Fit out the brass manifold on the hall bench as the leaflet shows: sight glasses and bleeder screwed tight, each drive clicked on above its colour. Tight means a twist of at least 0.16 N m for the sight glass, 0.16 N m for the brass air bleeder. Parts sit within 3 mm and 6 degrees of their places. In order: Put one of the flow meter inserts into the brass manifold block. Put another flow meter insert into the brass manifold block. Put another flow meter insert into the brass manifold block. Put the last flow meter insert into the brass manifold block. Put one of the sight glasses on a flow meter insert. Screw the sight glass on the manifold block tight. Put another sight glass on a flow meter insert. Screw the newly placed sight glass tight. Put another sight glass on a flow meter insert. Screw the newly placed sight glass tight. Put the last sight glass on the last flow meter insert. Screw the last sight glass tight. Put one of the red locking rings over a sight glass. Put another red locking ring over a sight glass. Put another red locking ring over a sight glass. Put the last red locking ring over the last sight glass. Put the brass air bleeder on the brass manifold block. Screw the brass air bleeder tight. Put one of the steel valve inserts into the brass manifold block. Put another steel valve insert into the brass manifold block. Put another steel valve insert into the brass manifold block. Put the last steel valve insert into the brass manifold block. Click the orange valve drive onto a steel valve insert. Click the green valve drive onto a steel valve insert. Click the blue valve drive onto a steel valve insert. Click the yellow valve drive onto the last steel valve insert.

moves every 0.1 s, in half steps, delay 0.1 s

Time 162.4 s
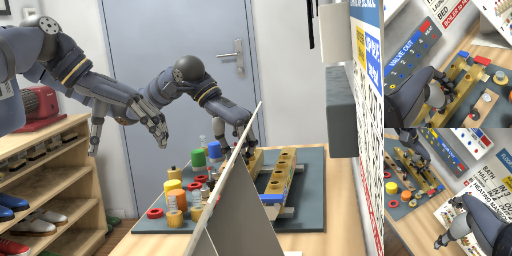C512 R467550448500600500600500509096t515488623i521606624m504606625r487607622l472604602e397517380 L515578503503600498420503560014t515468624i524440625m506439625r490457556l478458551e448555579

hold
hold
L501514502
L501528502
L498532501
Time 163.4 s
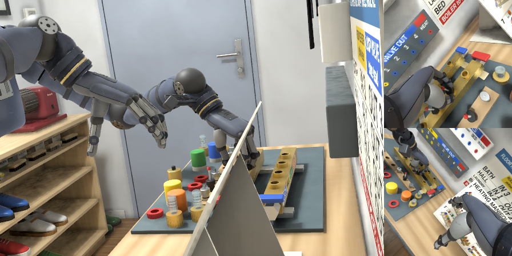C512 R466550448500600500600500509096t515488623i521606624m504606625r487607622l472604602e397517380 L515584503504600498420504560015t515470624i524440625m506439624r490457556l478458551e445557579

L500490500t500504500i500495500m500494502
L498470501t500505500i500493500m500490502r500500503l500502504e512484506
L492438503501512502500i500494500r500501503l500501503
L483420508501522502500m501497500r500502507l501502505
L465434514501526502500t501501500r500501504l501500503
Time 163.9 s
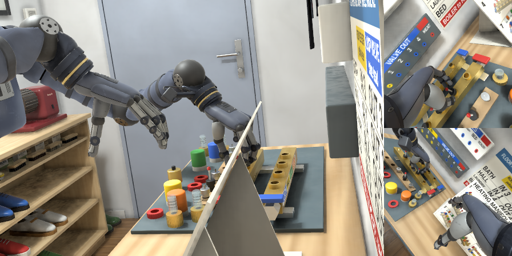C512 R467550448500600500600500509096t515488623i521606624m504606625r487607622l472604602e397517380 L514577504502600499422503562030t514475624i524431625m506430625r490458558l478460554e448554580

L446466518501528502500l500500503
L439510522502530503500r500500502l500500502
L441546522502528503500
L464552515500520503500r500500502l500500501
L486542505500512503500r500500502l500500501
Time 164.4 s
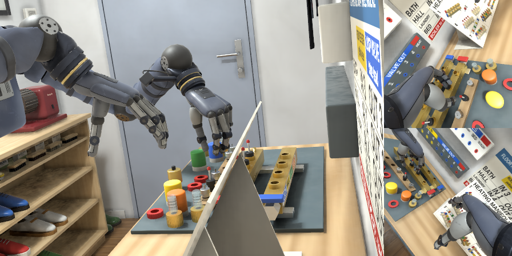C512 R467550448500600500600500509096t515488623i521606624m504606625r487607622l472604602e397517380 L500575509501600500442500581031t515476624i524430625m507429625r490459564l478460558e444556591

L497522500
L499508498
Lr500501501l501501501
hold
hold
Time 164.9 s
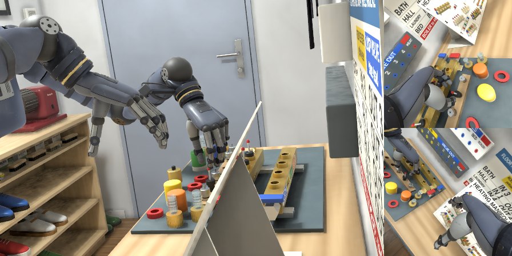C512 R467550448500600500600500509096t515488623i521606624m504606625r487607622l472604602e397517380 L499579509500600500445500583031t515476624i524430625m507429625r490460566l479461560e443556591

hold
hold
L501510502
L501522502
L501536502
L501544502
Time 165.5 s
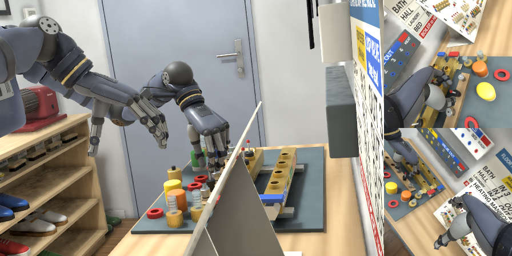C512 R467550448500600500600500509096t515488623i521606624m504606625r487607622l472604602e397517380 L499582509500600500445500583031t515476624i524430625m507429625r490460566l479461560e442557591

L501540502
L500530500
L500516500
L498506501
L498502501
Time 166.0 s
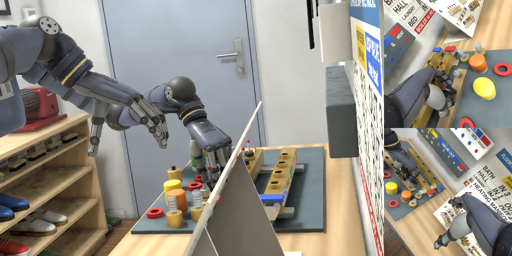C512 R467550448500600500600500509096t515488623i521606624m504606625r487607622l472604602e397517380 L499590510500600500445500583031t515476624i524430625m507429625r490460566l479461560e440560591

hold
hold
Lt500495500i500504500m500505500
hold
Li500504500m500505500
Lt500496500i500504500m500505500
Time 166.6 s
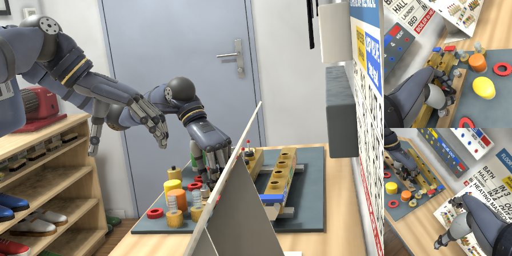C512 R467550448500600500600500509096t515488623i521606624m504606625r487607622l472604602e397517380 L499590510500600500445500583023t515472624i524433625m507434625r490460566l479461560e439560591

Lt500496500i500504500m500505500
Li500504500m500505500
Lt500496500i500504500m500505500
Lt500501500i500505500m499500500
Lt500496499i499501500m499502499
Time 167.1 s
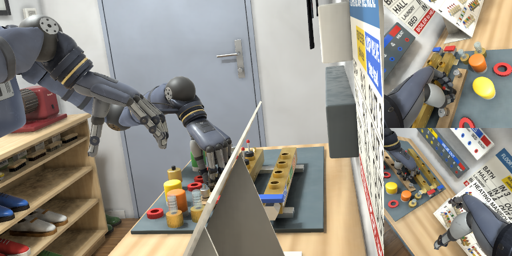C512 R467550448500600500600500509096t515488623i521606624m504606625r487607622l472604602e397517380 L499590510500600500445500583015t515469625i524439625m507440626r490460566l479461560e440560591

L500498500t500490497i499502499m500504498r500499498l500499498
L500494500t501488497m500505498r500500497l501500497
L500488500t501490497i499504498r500500497l501500497
L500484500i499506498m500506497r500500497l501500497
L500482500m500506498r500500497
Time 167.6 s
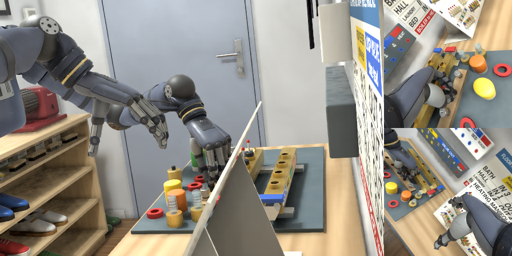C512 R467550448500600500600500509096t515488623i521606624m504606625r487607622l472604602e397517380 L499589510500600500445500583013t516468624i524438625m506440625r491460563l479461557e440560591

L500476500i499505499r500500497l500500498
L502468499t500490497r499500497l500500498
L509454486500496500500
L519438463500490500500r500499497l500499498
L530436440500486500500
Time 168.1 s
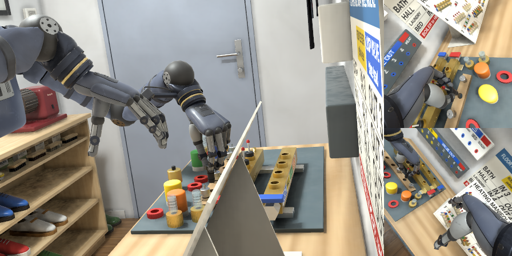C512 R467550448500600500600500509096t515488623i521606624m504606625r487607622l472604602e397517380 L501577506500600500442500581013t515468624i524439625m506440626r490460558l479460553e445556587

L539448423500484500500
L540470424500486500500r499499499l500499499
L533498437502488499500t501489497i499506498m499506497
L523518460502490499500t501487497m499507497r500499499l500499499
L511528484t501486496i499507498r500498499l500499499
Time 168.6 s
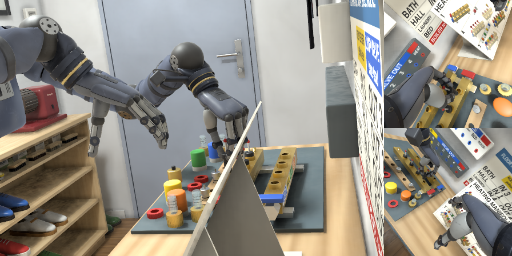C512 R467550447500600500600500509096t515488623i521606624m504606625r487607622l472604602e397517380 L510571489499600501433499574013t515468624i524439625m506440625r490459557l478459552e452549571

L503526498499498498500t501488496i499506498
Lt500491497i499505498m500505498
hold
hold
Li500504499
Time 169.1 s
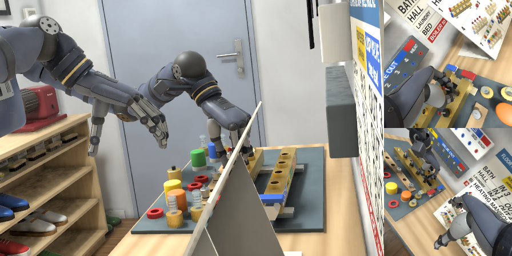C512 R467550448500600500600500509096t515488623i521606624m504606625r487607622l472604602e397517380 L511575488500600500432500573013t515468624i523439625m506440625r490457556l478458551e451550568

hold
hold
hold
L498504501500500497500
L497508500
L497512500
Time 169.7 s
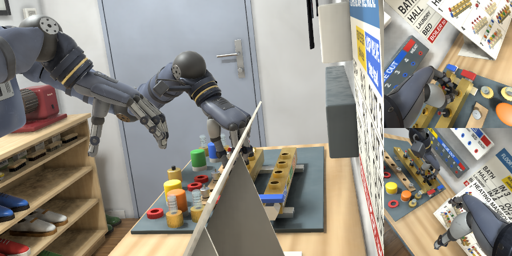C512 R467550448500600500600500509096t515488623i521606624m504606625r487607622l472604602e397517380 L511575488501600500432500573013t515468624i524439625m506440625r490457556l478458551e451551569

L498516501
L498512501
hold
L500500500
hold
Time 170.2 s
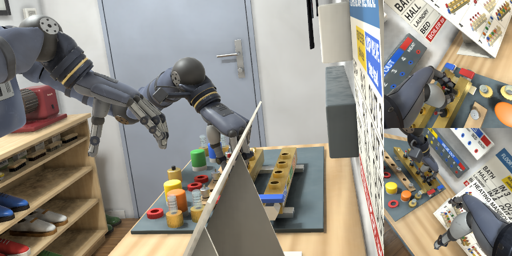C512 R467550448500600500600500509096t515488623i521606624m504606625r487607622l472604602e397517380 L511578488501600500432501573013t515468624i524439625m506440625r490457556l478458551e450552569

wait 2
Rr500499500
Ri501500500m501500500r500480501l501492504
Ri502500500m502500500r501448487l503463506
Ri502500500r502439457l507440486
Rr502461448l506449460
Rr502488463l506477456
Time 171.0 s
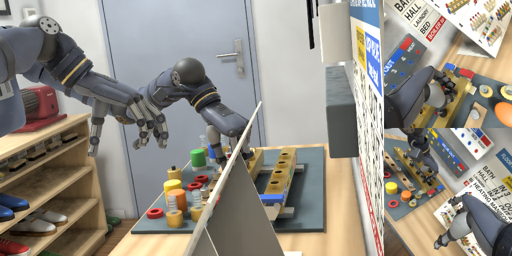C512 R467550448500600500600500509096t515488623i523605624m506606625r489552604l473561606e397517380 L511578488501600500432501573013t515468624i524439625m506440625r490457556l478458551e450552569

Rr501499489l501496476
Rr500500498l500500492
Rr500500498 L500502500
Rl500500498 L500512500
Rr500500498l500500498 L500522500
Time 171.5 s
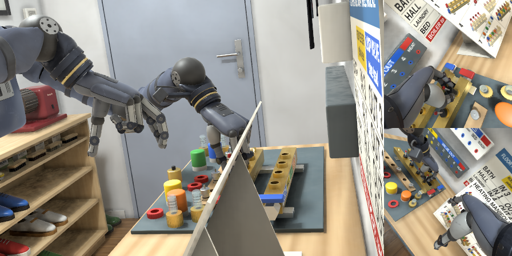C512 R467550448500600500600500509096t515488623i523606624m506606625r490540569l479538563e397517380 L511578488501600500432501573013t515468624i524439625m506440625r490457556l478458551e450552569

Rl500500498 L500526500
L500524500t500493498m500504498
L500514500500498500500t500498500i500501500m500501500
Rl500501499 Lt500501500i500499500m500499500
L498500501t500502500i500497500m500497501
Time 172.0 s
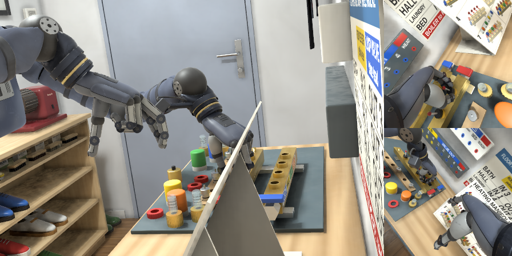C512 R467550448500600500600500509096t515488623i523606624m506606625r490540567l479538560e397517380 L511584488501600500431501573014t515469624i524439625m506441625r490457556l478458551e449554569

R501500502 L500496500t500502500i500496500m500496501
R502492503500506500500 L500484500t500503500i500495500m500495500
R504486509500512500500i500498501 L500466503t500506500i500494500m500491500r500502504l500502504
R511494527500520500500t500505501i500496501m500497500r500501499 L500442513500498500500r500501504l500501503
R517508542500528500500t500503501i500494501 L498422527500496500500m501496500r500502506l501502505
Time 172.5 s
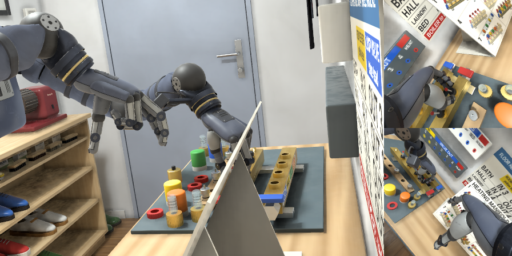C512 R467548449500600500600500505096t515488623i523605624m506606625r490540567l479539560e399517381 L511580488501600500431501572025t515473624i524433625m506434625r490458557l478459552e450553569

R520526550500532500500t500508501i500495500m500489500 L495424549r500500504l501500503
R521540551500536500500t500511501i501492500m500488500 L490434570500496500500r500500503l500500503
R521546551500538500500t500512500i501488500m500488500 L488446584r500500502l500500502
R519548551498536501500t500510500i500488500m500488500 L489456591501496502500r500500502
R518550547497536500500t500510500i500489500m500488500e563512560 L487464595500496503500r500500502l500500501e490490576
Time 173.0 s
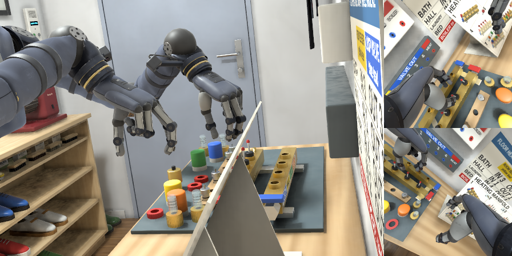C512 R473556461500600501596500473075t515502625i524592626m506592625r490541566l479539560e419526394 L509561503502600500429501570031t515477624i524430625m507430625r490459563l478460557e452549580

R518550544499536498500t500511500i500488500m500488500e558494557 L484468598l500500501
R519550541500536500500t500510500i500495500m500495500e552490556 L484472598501496502500r500501501
R515552536500538500500t500502500i500495500m500496500e548492557 L485476599r500501501
R511556532500536500500t500503500e541494554 L485478599501496502500
R509556528500532500500e534496552 L486480598l501501501
